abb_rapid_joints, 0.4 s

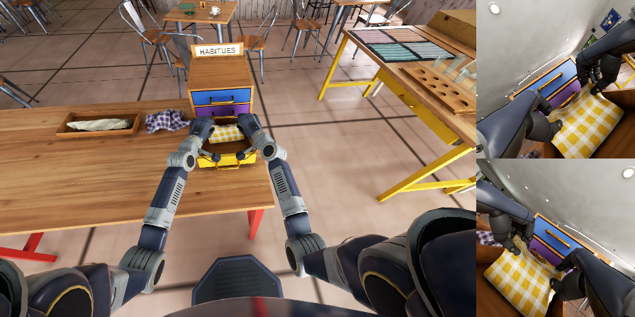R joints -12 18 6 79 45 -20 -47, 652 -63 132, 67 26 -70, 65 25 72, 0, tips 15 44 122, 17 58 126, 4 55 125, -13 49 121, -27 51 110. L joints 7 19 -24 79 25 -14 -17, 652 47 130, 67 -25 -70, -65 25 -71, 0, tips 17 -43 122, 16 -58 126, 4 -55 125, -12 -49 122, -27 -51 110. Torso joints 591. Base. Head -6 54. Camera 106 -7 662, 58 -6 -81, -10 -100 0
T_ROB_R: MoveAbsJ [-12.2,17.7,5.7,79.4,45.0,-20.3,-46.8], vmax, fine, tool0;
T_ROB_R: g_MoveTo 0.0;
T_ROB_R: Set_thumb [15.1,43.9,122.0];
T_ROB_R: Set_index [17.0,57.8,126.3];
T_ROB_R: Set_middle [4.0,55.0,124.8];
T_ROB_R: Set_ring [-12.6,49.2,121.5];
T_ROB_R: Set_little [-27.2,51.2,109.6];
T_ROB_L: MoveAbsJ [7.4,19.2,-24.4,78.9,25.0,-14.3,-17.2], vmax, fine, tool0;
T_ROB_L: g_MoveTo 0.0;
T_ROB_L: Set_thumb [16.8,-43.1,122.3];
T_ROB_L: Set_index [15.9,-57.7,126.4];
T_ROB_L: Set_middle [3.9,-54.6,125.2];
T_ROB_L: Set_ring [-12.3,-48.5,121.7];
T_ROB_L: Set_little [-27.4,-51.0,109.6];
Set_torso [591.0];
Set_base [0.0,0.0,0.0];
Set_head [-5.6,54.4];

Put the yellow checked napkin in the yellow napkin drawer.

T_ROB_R: MoveAbsJ [-12.6,17.3,6.0,79.4,44.1,-20.5,-45.8], vmax, fine, tool0;
T_ROB_R: Set_thumb [19.1,66.8,110.2];
T_ROB_R: Set_index [19.4,36.7,118.2];
T_ROB_R: Set_middle [4.5,47.3,120.9];
T_ROB_R: Set_ring [-12.6,49.8,121.5];
T_ROB_R: Set_little [-27.3,51.5,109.5];
T_ROB_L: MoveAbsJ [7.5,18.8,-24.3,78.9,24.8,-14.7,-17.2], vmax, fine, tool0;
T_ROB_L: Set_thumb [18.7,-67.2,110.2];
T_ROB_L: Set_index [19.7,-35.9,117.7];
T_ROB_L: Set_middle [4.3,-47.0,121.4];
T_ROB_L: Set_little [-27.4,-50.9,109.6];
Set_base [-0.1,0.1,0.0];
